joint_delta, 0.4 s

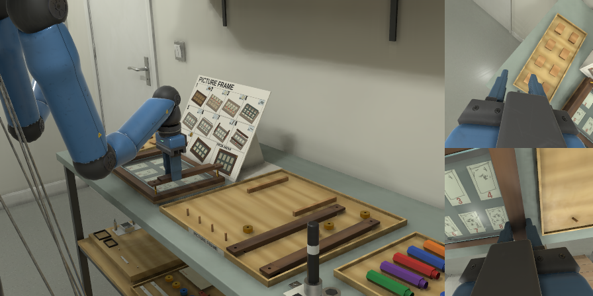R joints -28 10 100 0 -110 29, 441 -20 922, 0 0 -100, -2 -100 0, 30. L joints 55 6 118 14 -92 -20, 393 576 1034, 49 29 -82, 51 -86 0, 46. Torso joints 761. Base. Camera -209 -1311 1470, 51 80 -31, 83 -55 -5

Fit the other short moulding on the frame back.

R499501490500509501470 B500500500
